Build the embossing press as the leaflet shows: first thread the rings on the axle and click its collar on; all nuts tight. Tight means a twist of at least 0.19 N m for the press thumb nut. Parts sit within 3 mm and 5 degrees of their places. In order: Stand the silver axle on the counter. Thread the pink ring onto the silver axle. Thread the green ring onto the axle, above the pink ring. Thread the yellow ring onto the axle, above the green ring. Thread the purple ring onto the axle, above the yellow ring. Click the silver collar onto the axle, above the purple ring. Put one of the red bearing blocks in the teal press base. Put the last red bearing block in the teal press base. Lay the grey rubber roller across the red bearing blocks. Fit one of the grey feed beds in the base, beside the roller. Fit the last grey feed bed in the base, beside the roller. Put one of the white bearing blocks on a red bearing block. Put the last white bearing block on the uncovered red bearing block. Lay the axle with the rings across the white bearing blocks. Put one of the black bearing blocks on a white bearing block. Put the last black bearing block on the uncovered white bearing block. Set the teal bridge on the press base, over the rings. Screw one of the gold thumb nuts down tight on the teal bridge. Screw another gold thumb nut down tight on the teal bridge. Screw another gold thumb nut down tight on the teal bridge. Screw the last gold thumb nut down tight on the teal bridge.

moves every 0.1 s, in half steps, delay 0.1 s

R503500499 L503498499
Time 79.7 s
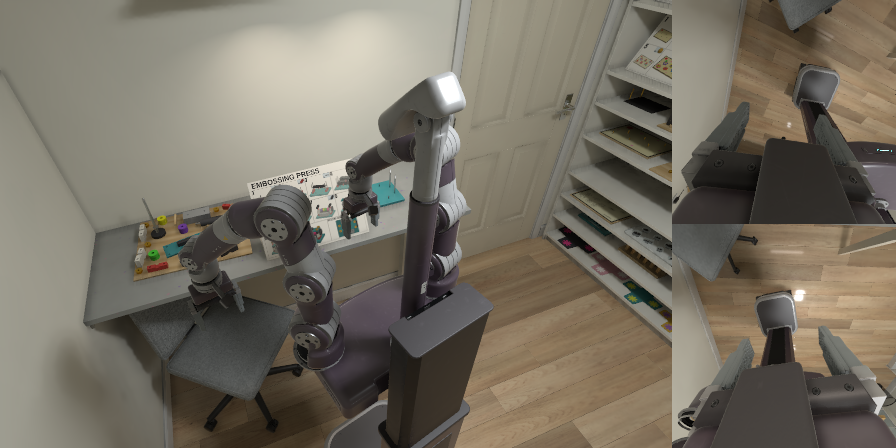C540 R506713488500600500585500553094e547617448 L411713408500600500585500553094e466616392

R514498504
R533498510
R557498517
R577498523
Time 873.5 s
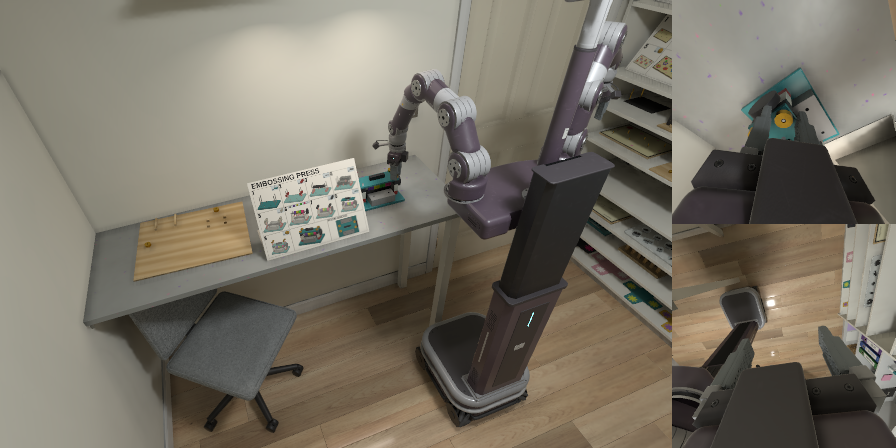C540 R733693613500600500594500534094e695601567 L548746611500600500466500406036e566633574

L499498497502440501500
L499498497502440501500
L501498496500440500500
L501498496500440500500
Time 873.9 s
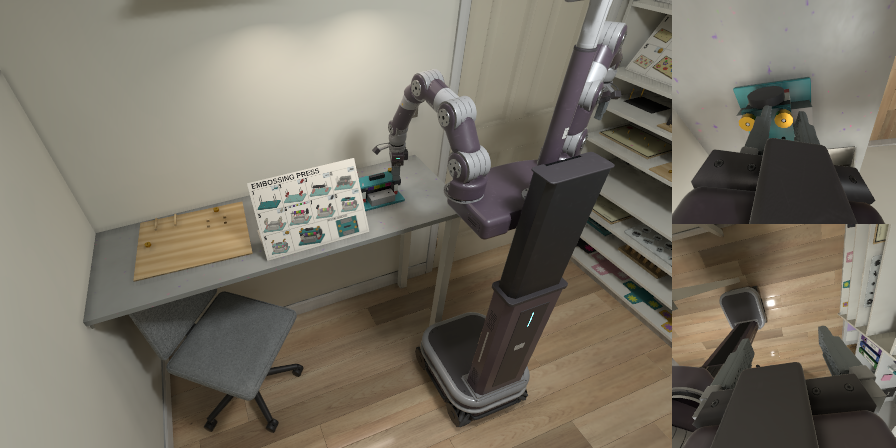C540 R733693613500600500594500534094e695601567 L548746611500600501512501401036e566632574

L501498498500440500500
L499500497500440500500
L499500497500440500500
L499498497501440498500
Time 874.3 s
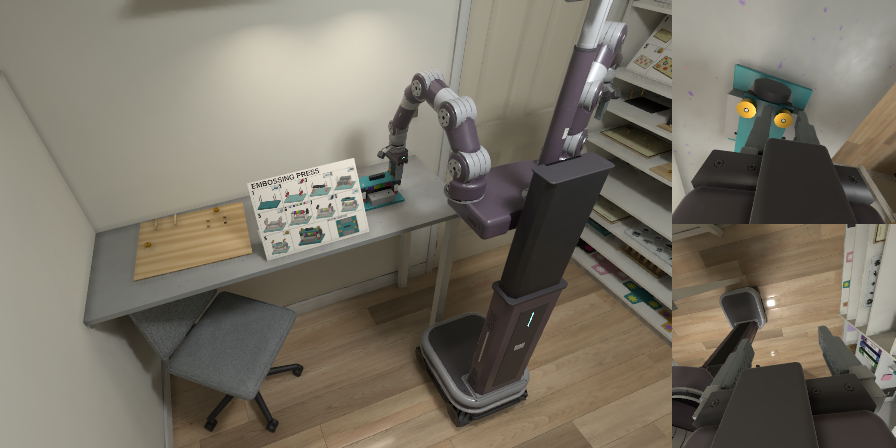C540 R733693613500600500594500534094e695601567 L548746611499600500555501417036e566632574

L501498498501440498500
L501498498500440500500
L501498498500440500500
L499498497500440500500
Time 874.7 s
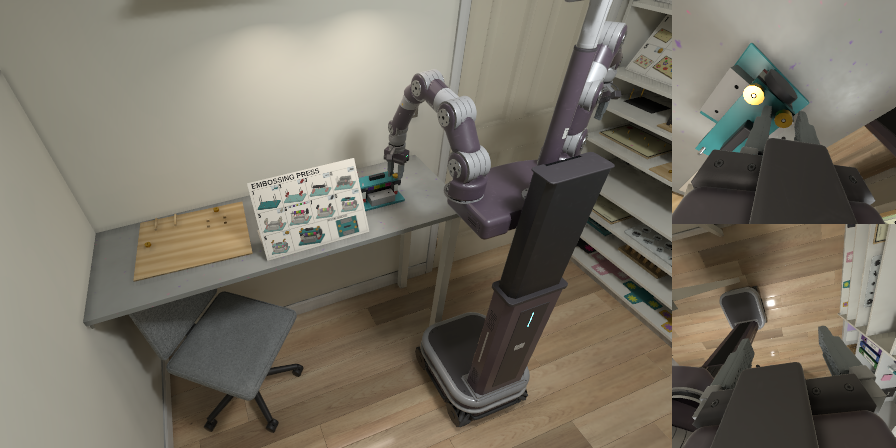C540 R733693613500600500594500534094e695601567 L548746611500600500587500450036e566632574

L499498497500440500500
L499498497500440500500
L501498498500440500500
L501500496500440500500
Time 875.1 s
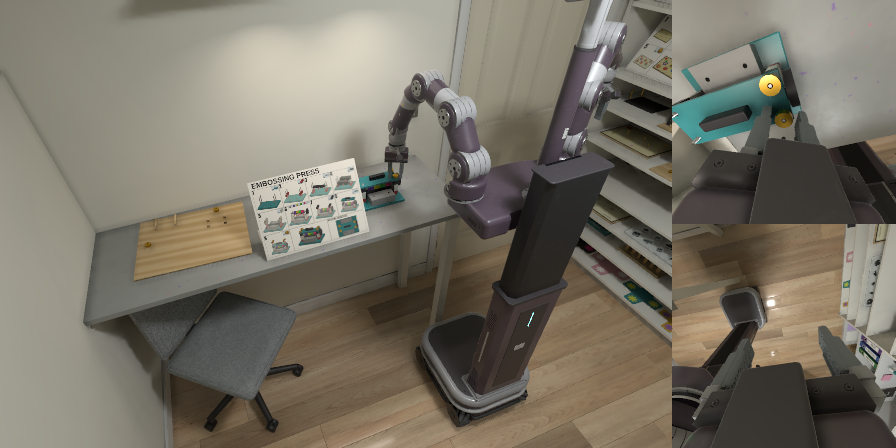C540 R733693613500600500594500534094e695601567 L548746611500600500600500495036e566633574

L499500497500440500500
L499498497500442500500
L501498498500440500500
L501498498502440501500
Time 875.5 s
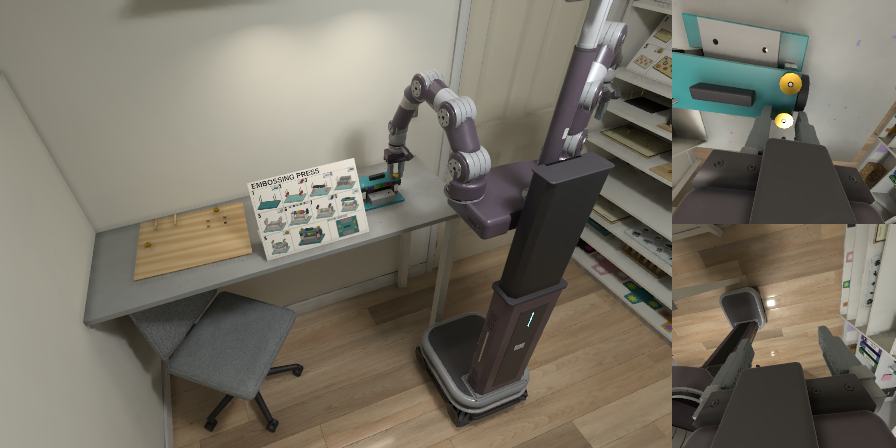C540 R733693613500600500594500534094e695601567 L548746611500600499592501540036e566633574

L499498497502440501500
L499498497501440498500
L499498497501448498500
L501498498500472500500
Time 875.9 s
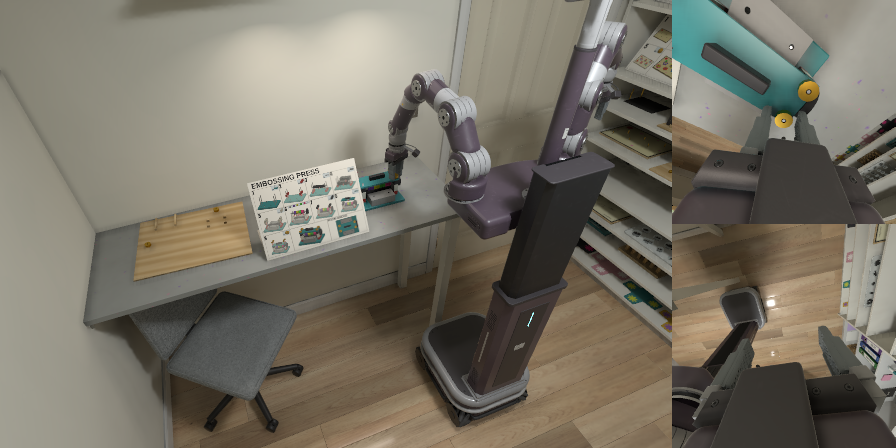C540 R733693613500600500594500534094e695601567 L548746611500600500565500576036e565633574

L501498498500492500500
hold
hold
L501500496
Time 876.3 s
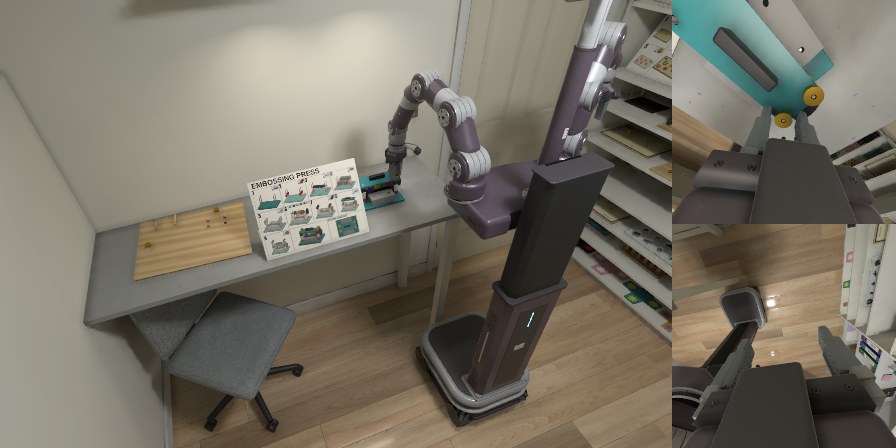C540 R733693613500600500594500534094e695601567 L548746611500600500558500581036e566633574

hold
hold
L499498497500500500497
hold
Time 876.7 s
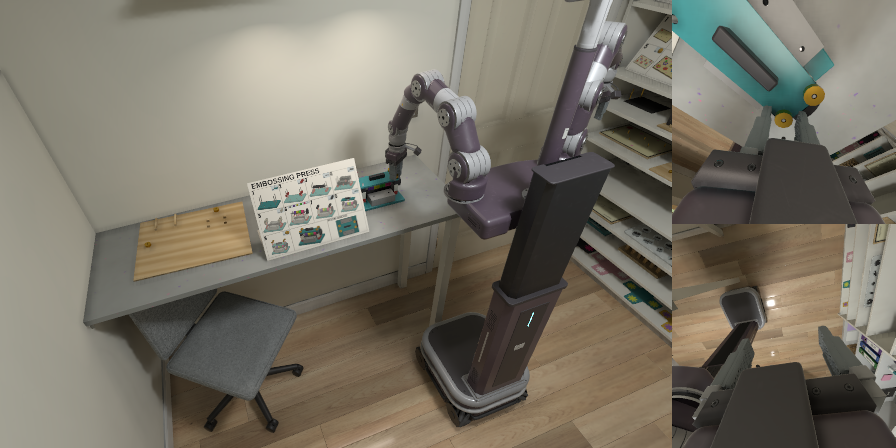C540 R733693613500600500594500534094e695601567 L548746611500600500558500581033e566633574

L501498498500500500497
hold
L499498497502500501497
L499498497
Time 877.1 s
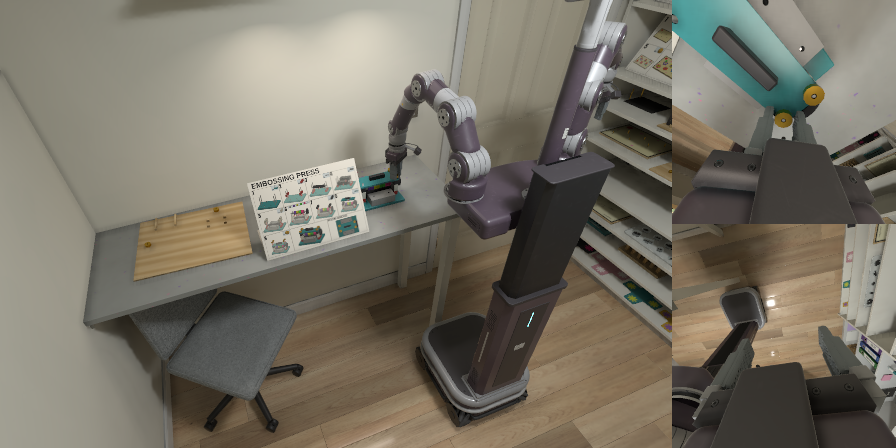C540 R733693613500600500594500534094e695601567 L548746611500600500558500581027e566633574

L501498496500500500497
hold
L499498497500500500497
hold
L499500497500500500497
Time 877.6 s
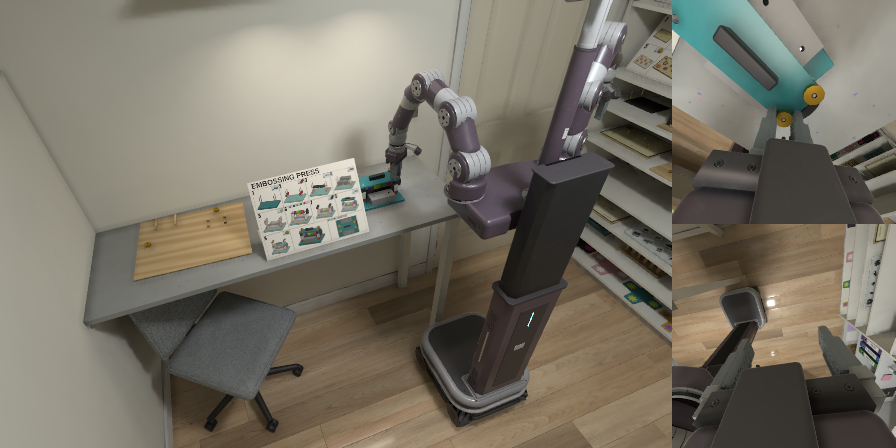C540 R733693613500600500594500534094e695601567 L548746611500600500558500581023e566632574

hold
hold
L499498497500500500497
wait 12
L499498497500510500500
L499498497500540500500
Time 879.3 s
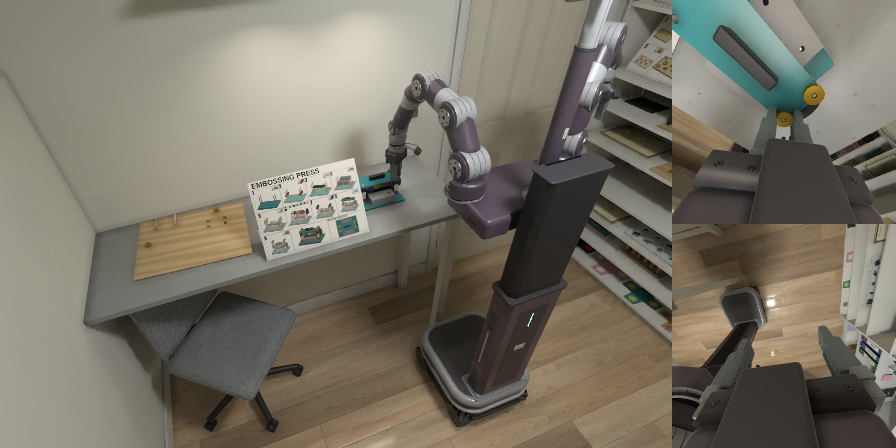C540 R733693613500600500594500534094e695601567 L548746611500600500559500581023e566632574

L499498497500566500500
L499498497500576500500
L501498498500578500500
L501498498500578500500
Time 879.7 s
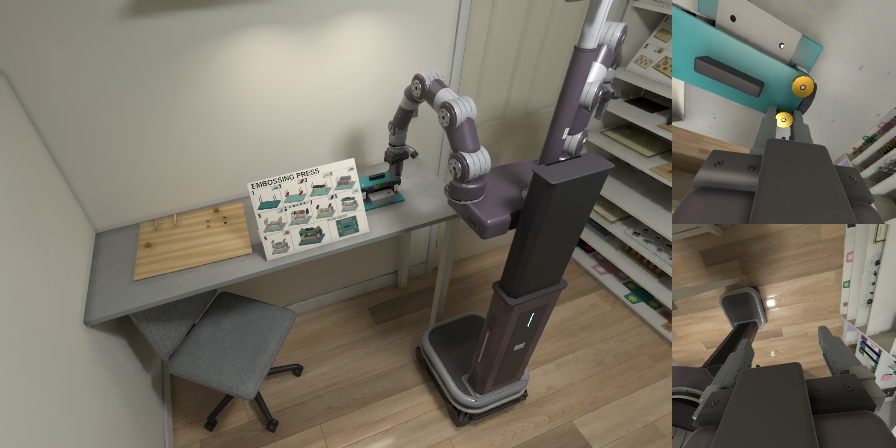C540 R733693613500600500594500534094e695601567 L548746611500600500590500543023e566632574

L501498498500578500500
L499498497500578500500
L499498497500578500500
L501498498500578500500
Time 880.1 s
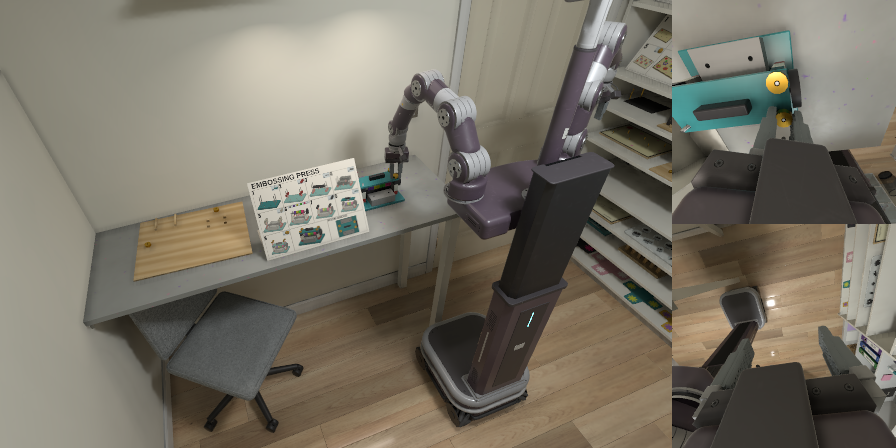C540 R733693613500600500594500534094e695601567 L548746611500600500599500485023e566633574

L501498498500580500500
L499500496500580500500
L499500496500572500500
L499500497500552500500
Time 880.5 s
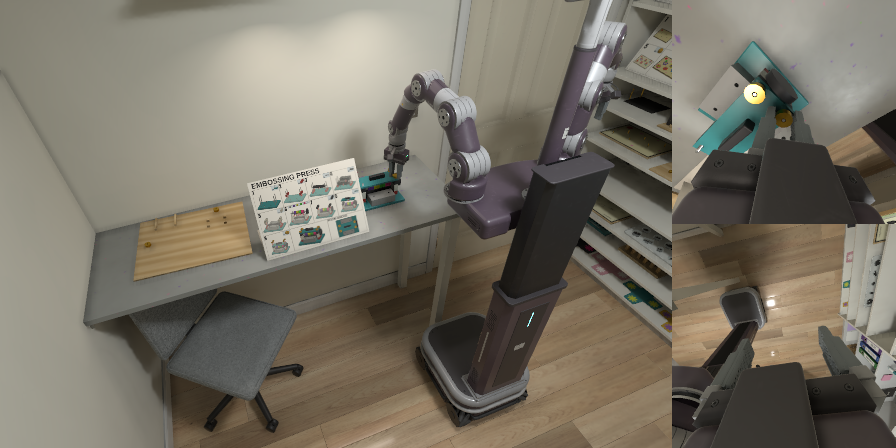C540 R733693613500600500594500534094e695601567 L548746611500600500574500433025e566633574

L501498498500534500506
L501498498502528501500
L501498498500526500500
L501498498500524500506
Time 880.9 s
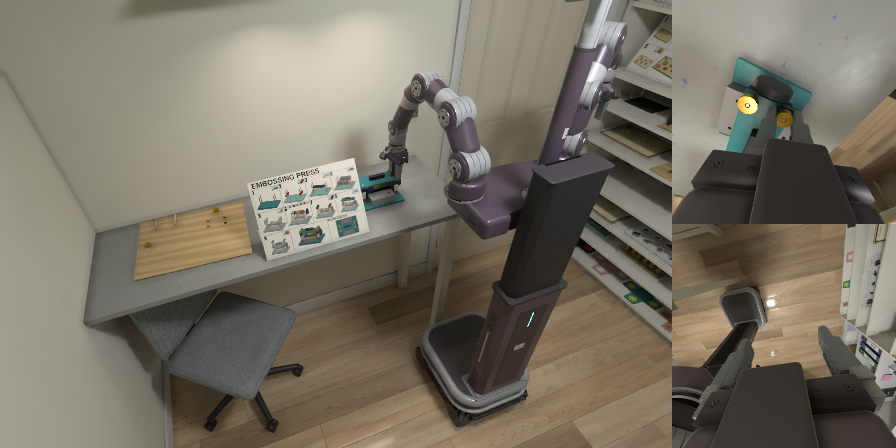C540 R733693613500600500594500534094e695601567 L548746611500600500552500415023e566633574

L501498498500526500500
L499498497500528500500
L499498497500528500506
L501498498500526500500
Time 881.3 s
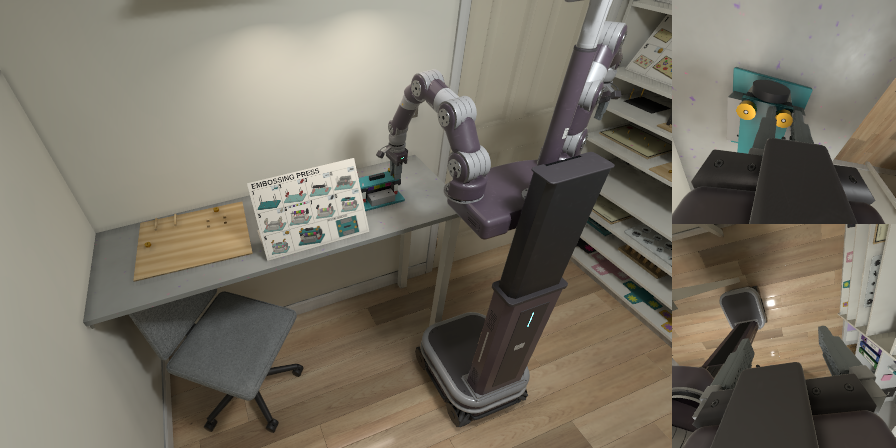C540 R733693613500600500594500534094e695601567 L548746611500600500535500406024e566633574

L501500498500528500506
L501500498502528501500
L499498497502526501500
L499498497500526500500
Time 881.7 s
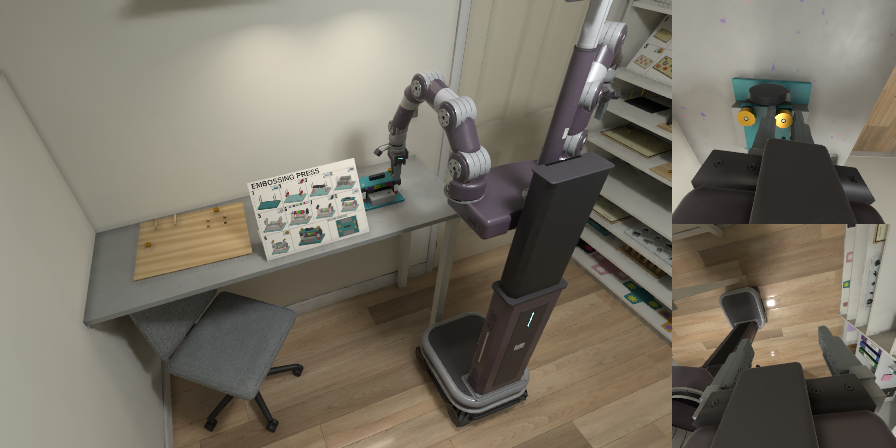C540 R733693613500600500594500534094e695601567 L548746611500600500516501401024e566633574

L499498497500526500500
L501498498500526500500
L501498498500526500500
L501498498500526500500
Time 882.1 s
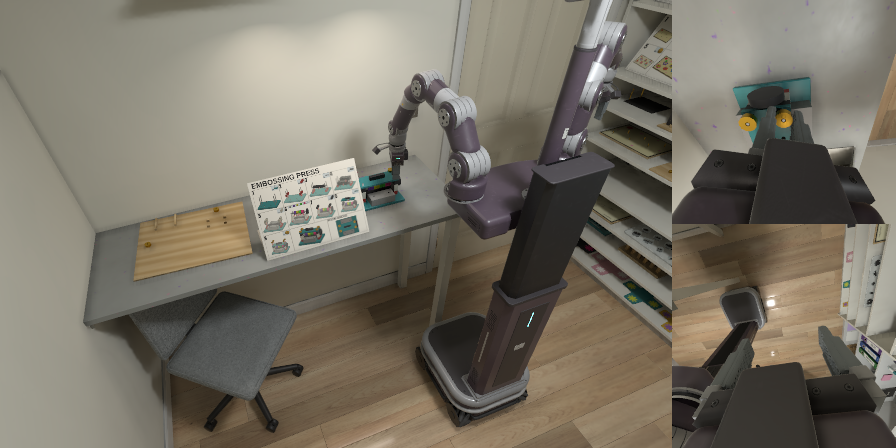C540 R733693613500600500594500534094e695601567 L548746611500600500496500400024e566633574

L501498498500532500500
L499498497500552500500
L499498497500570500500
L499500497500568500500
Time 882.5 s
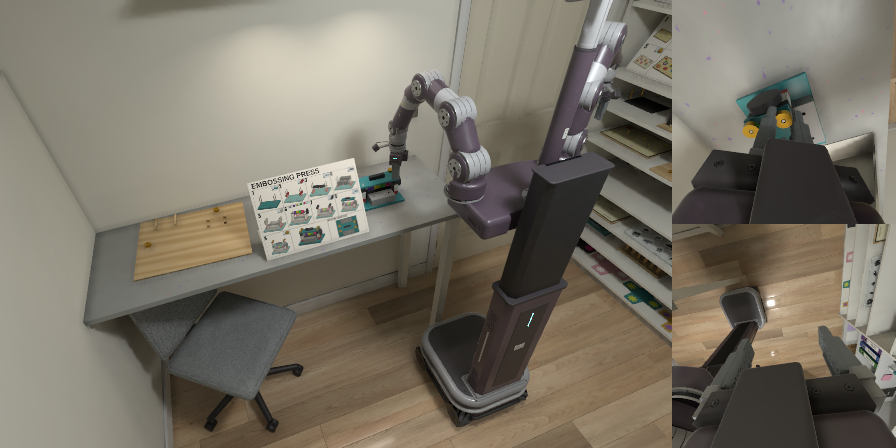C540 R733693613500600500594500534094e695601567 L548746611500600500463500407024e566633574

L501500498503540499506
hold
L501498498500502500500
hold
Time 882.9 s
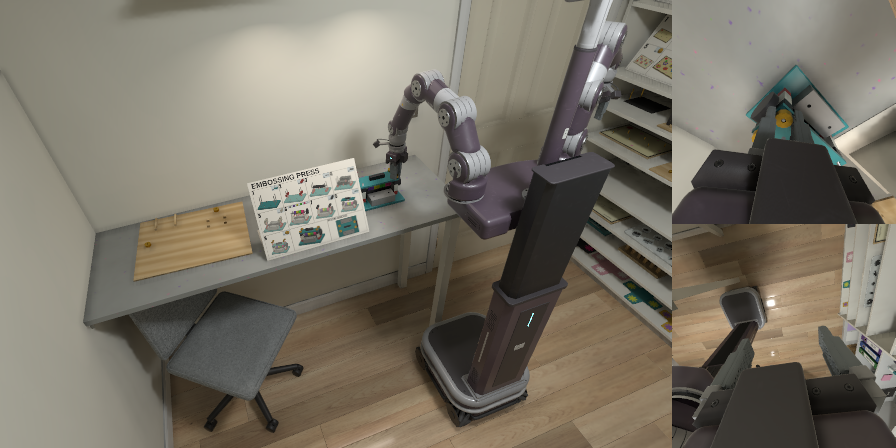C540 R733693613500600500594500534094e695601567 L548746611500600500441500419024e566633574

hold
hold
L501498498500500500514
L501498498500500500512
hold
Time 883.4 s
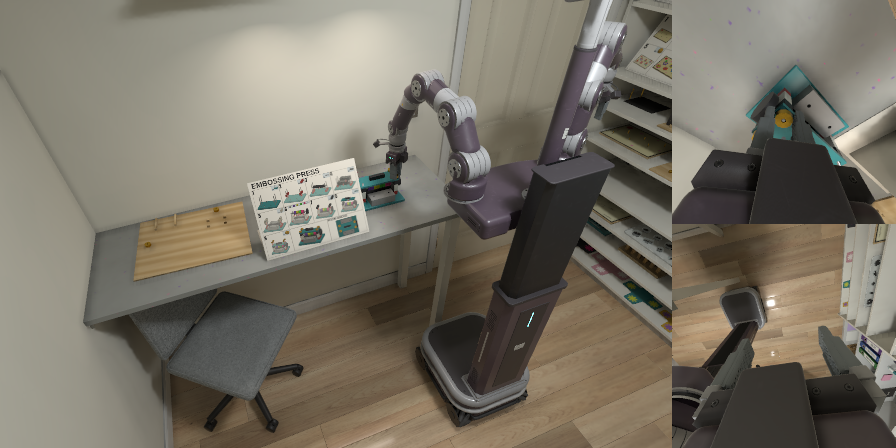C540 R733693613500600500594500534094e695601567 L548746611500600500441500419038e566633574

hold
hold
hold
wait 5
L499498496500492500500
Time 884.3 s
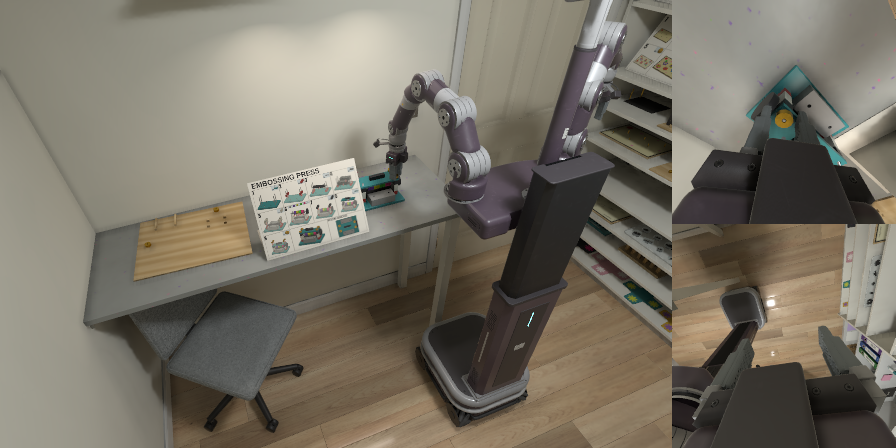C540 R733693613500600500594500534094e695601567 L548746611500600500441500419036e566633574

L499498496500470500500
L499498497500448500500
L501500498500440500500
L501500498500440500500
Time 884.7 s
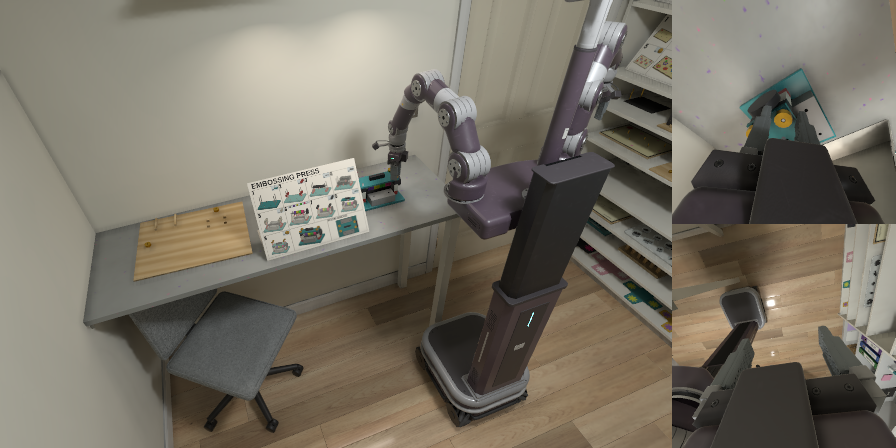C540 R733693613500600500594500534094e695601567 L548746611500600500471500404036e566633574

L501498498500440500500
L501498498500440500500
L499498497502440501500
L499498496500440500500
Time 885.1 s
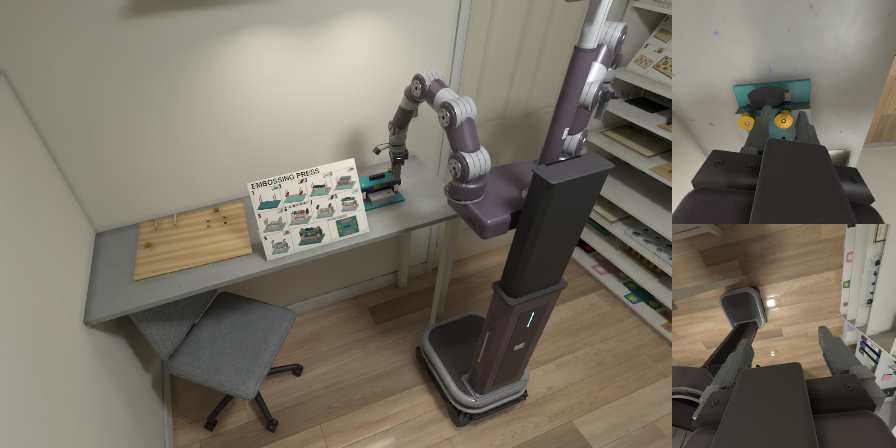C540 R733693613500600500594500534094e695601567 L548746611500600500517500402036e566632574

L501498496500440500500
L501498498500440500500
L499498497500440500500
L499500497500440500500
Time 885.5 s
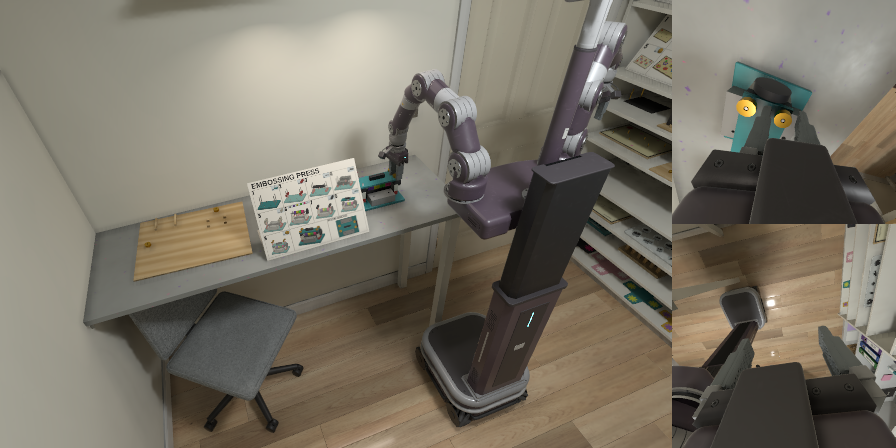C540 R733693613500600500594500534094e695601567 L548746611500600500560500420036e566632574

L501500498500440500500
L501498498500440500500
L499498497500440500500
L499498497500440500500
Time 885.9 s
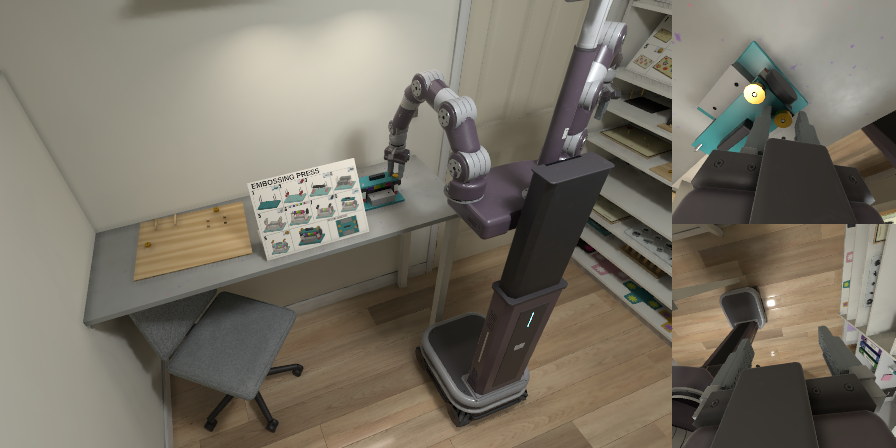C540 R733693613500600500594500534094e695601567 L548746611500600500589500455036e566633574

L501498498500440500500
L501498498500440500500
L499498496502440501500
L499498496502440501500
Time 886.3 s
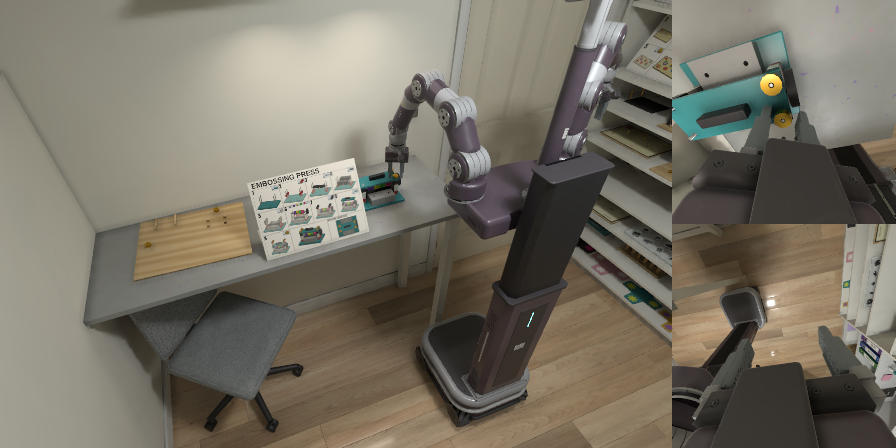C540 R733693613500600500594500534094e695601567 L548746611499600500600501500036e566632574

L499498497501440498500
L499498497501440498500
L501500498500440500500
L501500498500440500500
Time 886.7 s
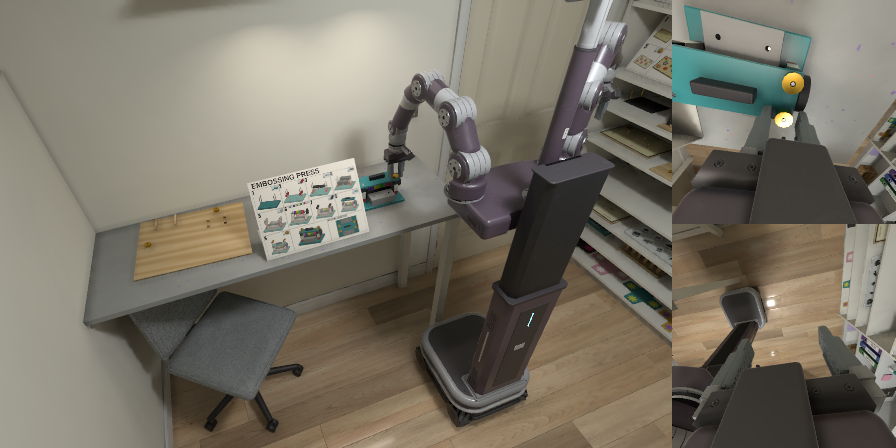C540 R733693613500600500594500534094e695601567 L548746611500600500589500545036e566633574

L501498498500440500500
L499498497500440500500
L499498497500448500500
L499498497500472500500
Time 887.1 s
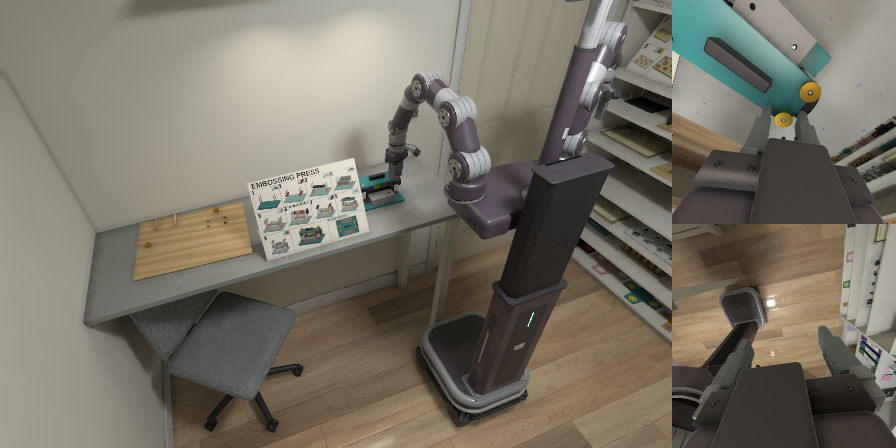C540 R733693613500600500594500534094e695601567 L548746611500600499562501579036e566633574

L501498498
hold
hold
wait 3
L499500497502500501497
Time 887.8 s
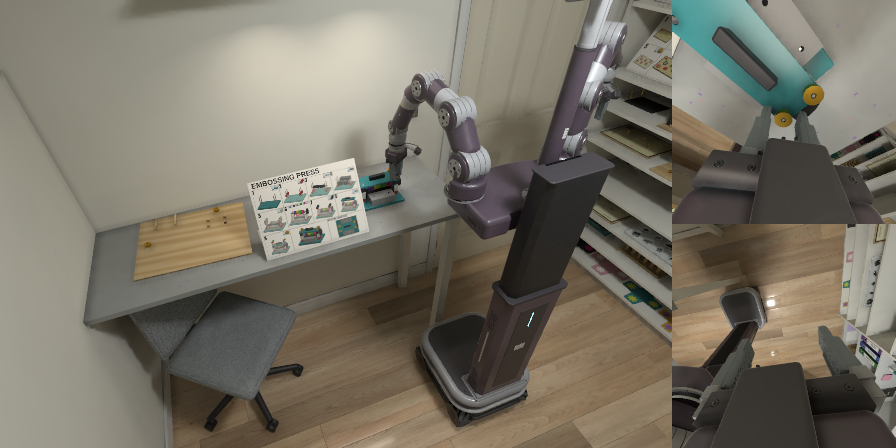C540 R733693613500600500594500534094e695601567 L548746611500600499559501581036e566633574

hold
L501498498500500500497
hold
L501498498500500500497
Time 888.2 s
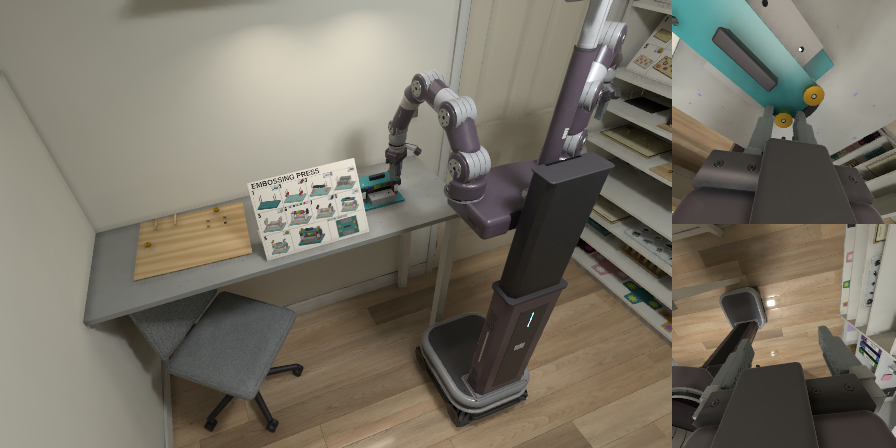C540 R733693613500600500594500534094e695601567 L548746611500600500559500581031e566633574

hold
L499498496500500500497
hold
L501498498501500498497
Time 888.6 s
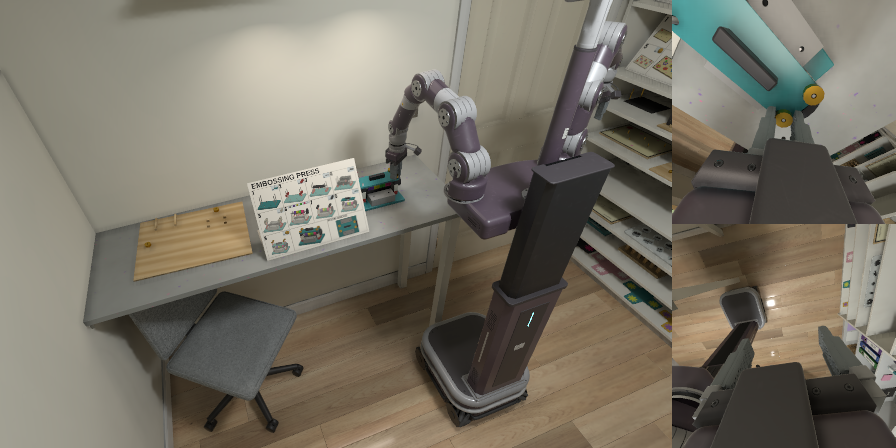C540 R733693613500600500594500534094e695601567 L548746611500600500559501581025e566633574

hold
L501498498500500500497
L501498498500500500497
L501498498500500500497
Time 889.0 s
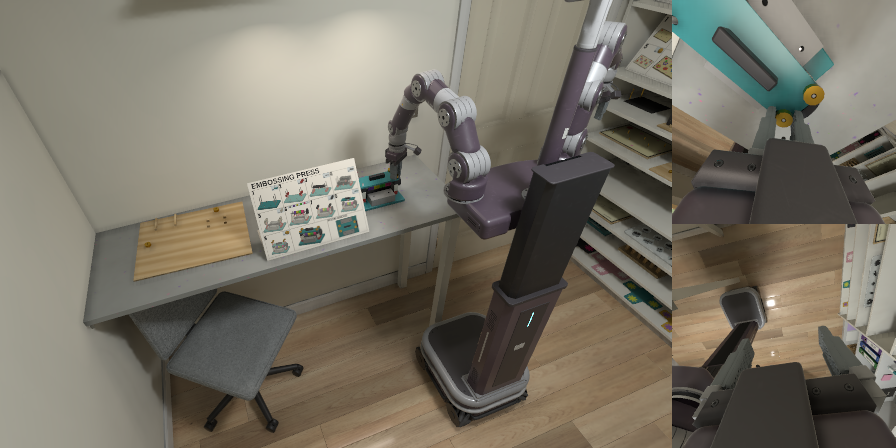C540 R733693613501600500594500534094e695601567 L548746611500600499559500581024e566633574

L501498498500500500497
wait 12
L501498498502508501500
L501498498502538501500
L499498497500568500500
L499498497500578500500
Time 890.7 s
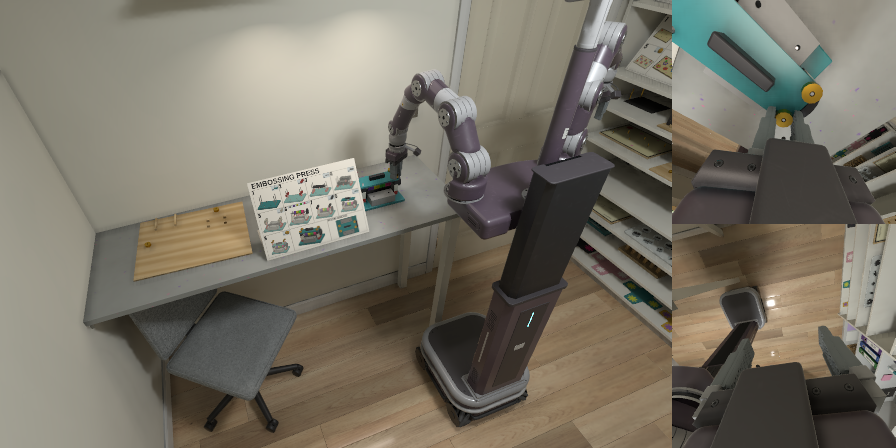C540 R733693613500600500594500534094e695601567 L548746611500600500574500568024e566633574

L501500498500578500497
L499500496500578500497
L499498497500572500500
L499498497500552500500
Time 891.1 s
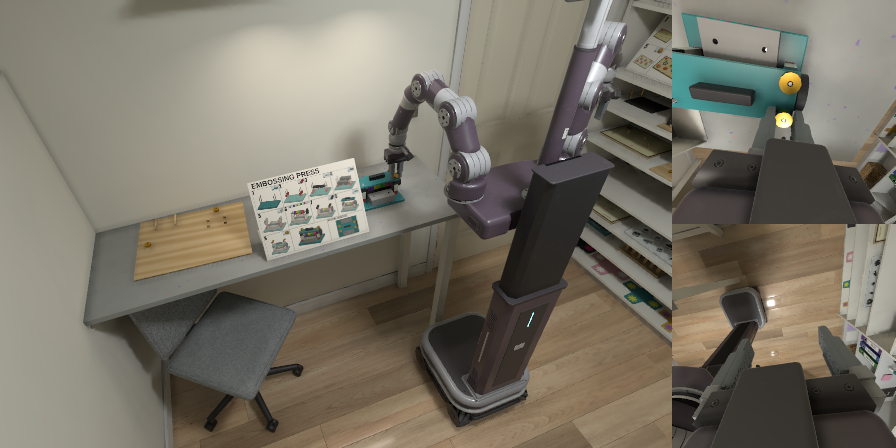C540 R733693613500600500594500534094e695601567 L548746611500600500599500515025e566633574

L499498497500534500500
L499498496500528500500
L499498496500526500500
L501498498500524500500
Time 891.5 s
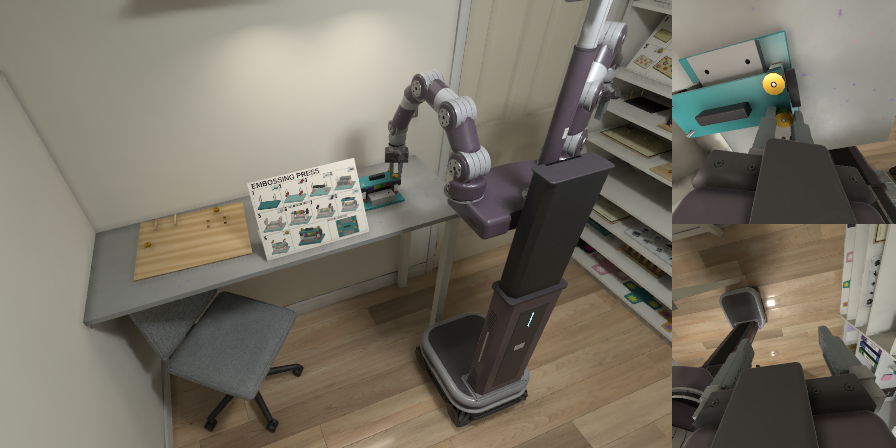C540 R733693613500600500594500534094e695601567 L548746611500600500599500487024e566633574

L501498498500526500500
L501498498500526500497
L501500498500526500500
L501500498502526501500
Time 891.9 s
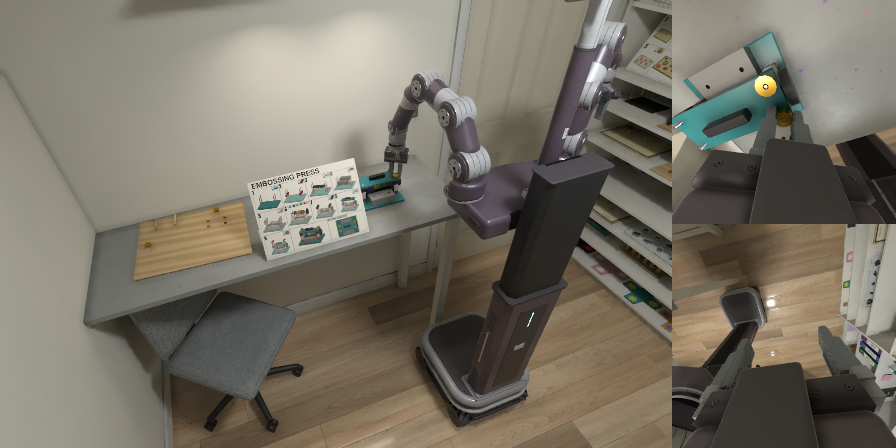C540 R733693613501600500594500534094e695601567 L548746611500600500595500469024e566633574

L501498498502526501500
L499498497500526500500
L501498498500528500500
L501498498500528500500
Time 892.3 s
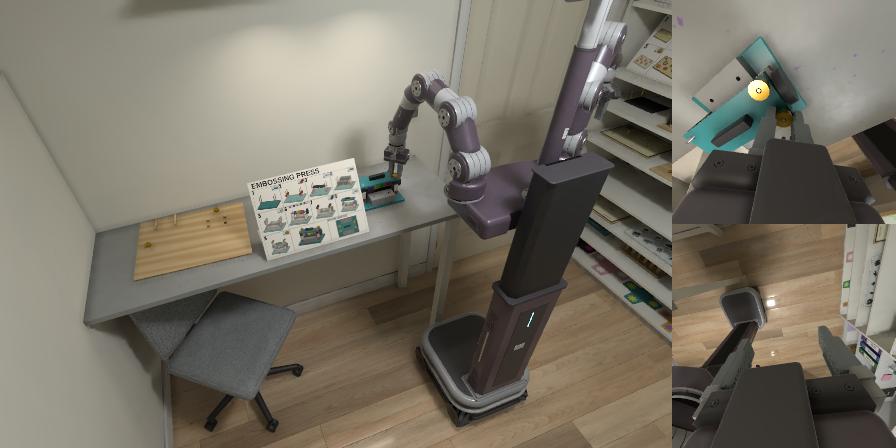C540 R733693613500600500594500534094e695601567 L548746611500600500587500451024e566633574

L499498497500526500500
L499498497500526500500
L499498497500526500500
L499498497500526500500
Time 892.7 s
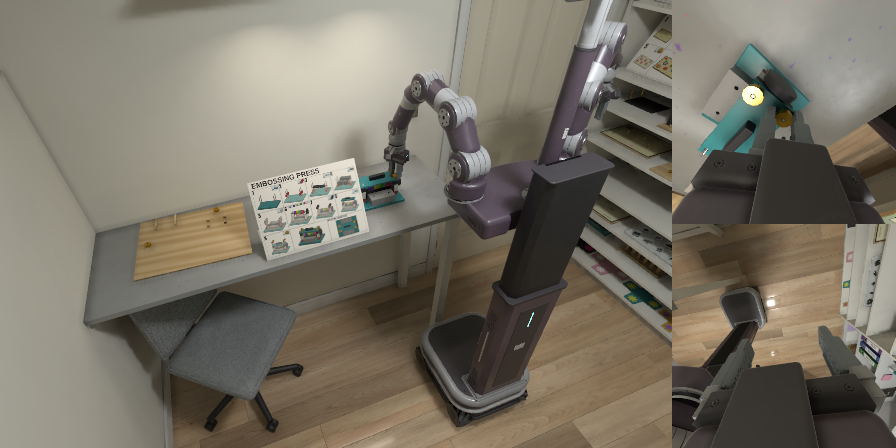C540 R733693613500600500594500534094e695601567 L548746611500600500575500434024e566633574

L499500497500534500500
L501500498500554500500
L501498498502570501500
L499498497502576501500
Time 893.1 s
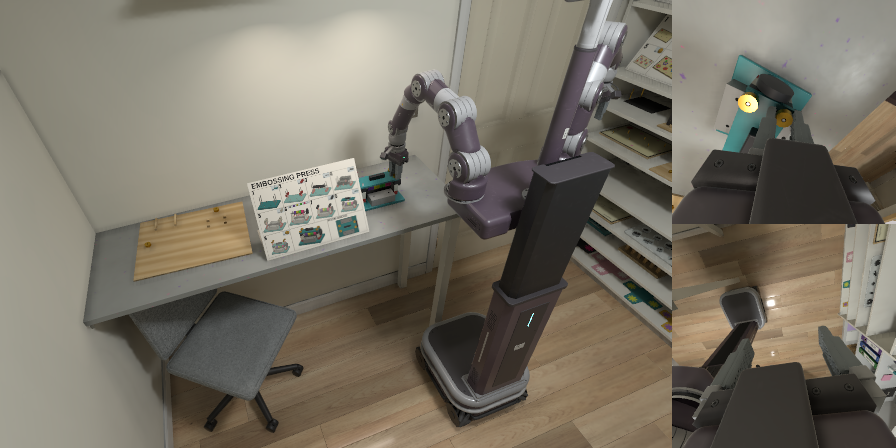C540 R733693613500600500594500534094e695601567 L548746611500600500549500413023e566633574

L499498497500578500500
L499498497500578500506
L501500498500572500500
L501498498500552500500
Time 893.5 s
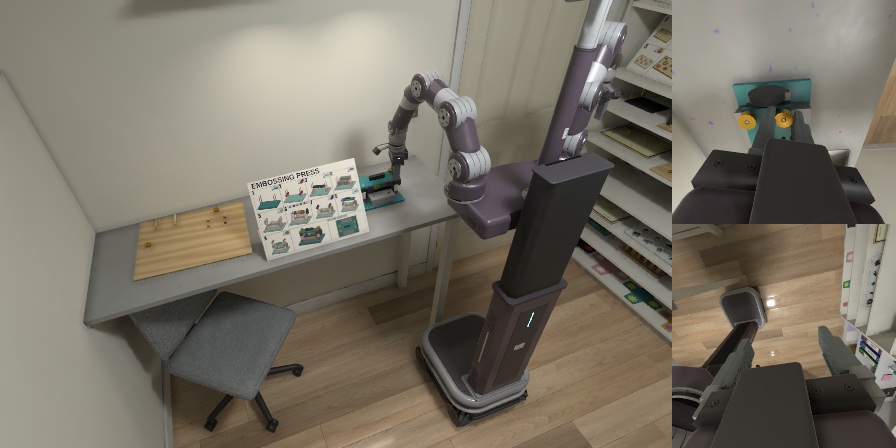C540 R733693613500600500594500534094e695601567 L548746611500600500493500400024e566633574

L501498498502534501500
L499498497502526501506
L499498497500526500500
L501498498500526500500
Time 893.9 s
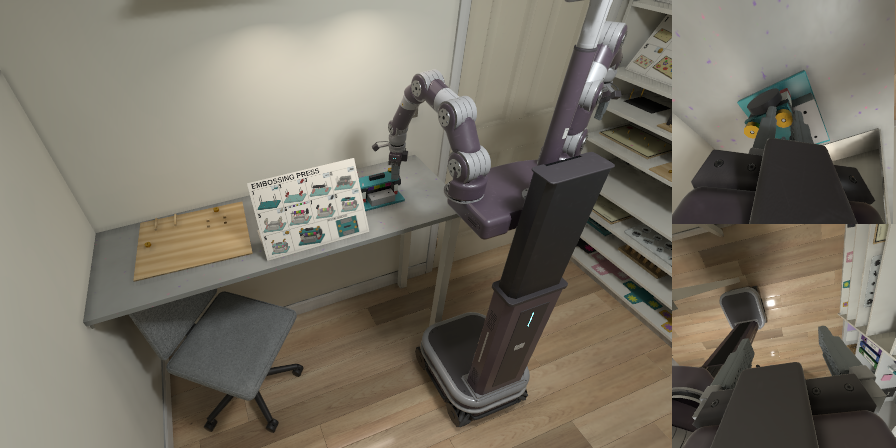C540 R733693613500600500594500534094e695601567 L548746611500600501467500406024e566633574

L501500498500528500500
L501500498500528500506
L499498497500528500500
L499498497500524500500
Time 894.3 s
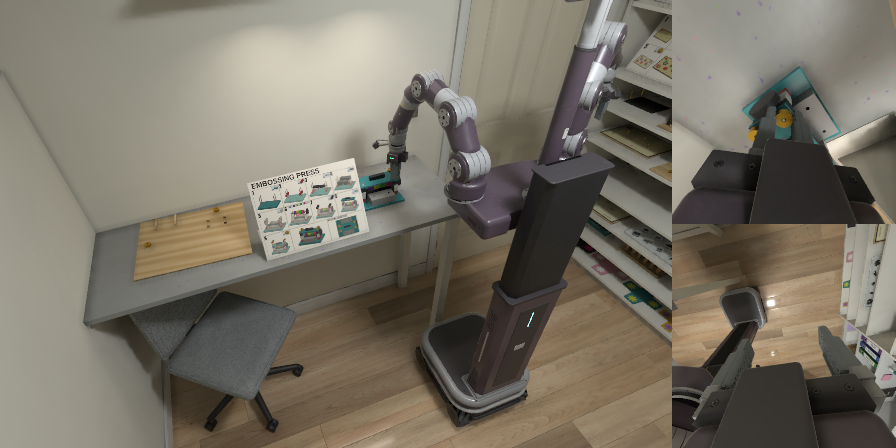C540 R733693613500600500594500534094e695601567 L548746611500600500448500414024e566633574

L499498497500514500506
hold
hold
hold
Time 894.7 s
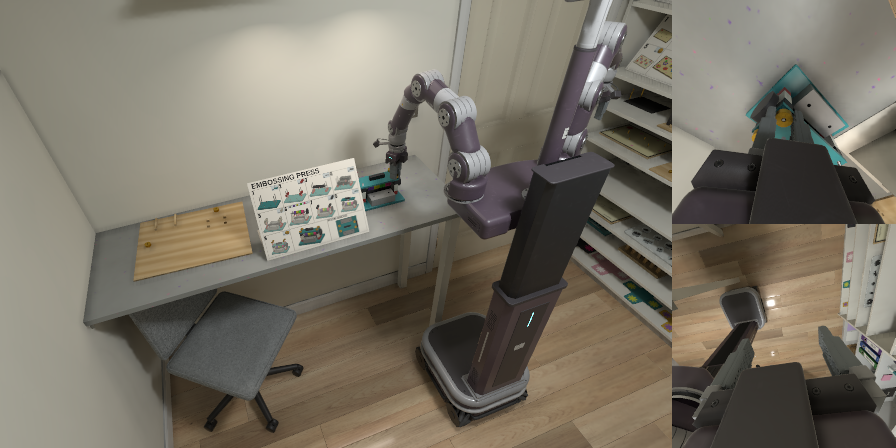C540 R733693613500600500594500534094e695601567 L548746611500600500441500419024e566633574

hold
L499498497500500500514
L499498497500500500512
hold
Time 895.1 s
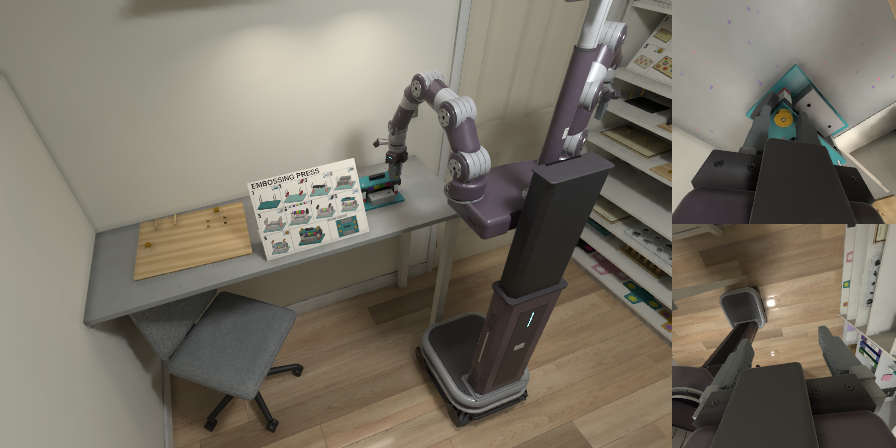C540 R733693613500600500594500534094e695601567 L548746611500600500441500419036e566633574

hold
hold
hold
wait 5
L501500498500492500500
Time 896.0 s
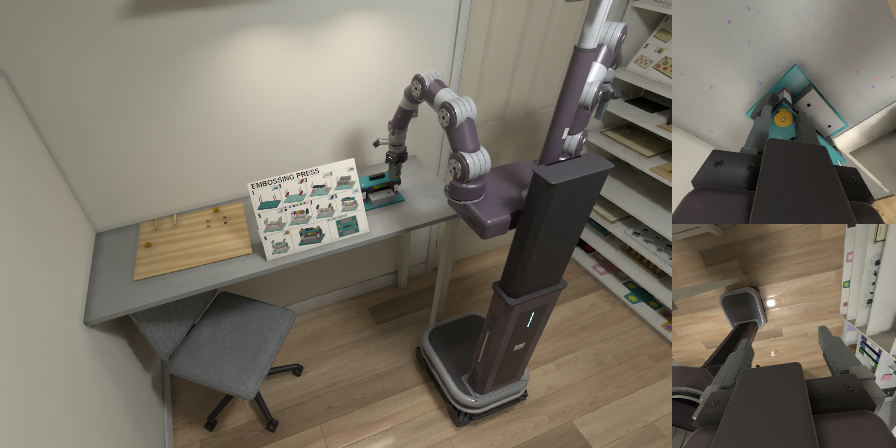C540 R733693613500600500594500534094e695601567 L548746611500600500441500419036e566633574

L501498496500470500500
L501498496500448500500
L501498498500440500500
L501498498500440500500
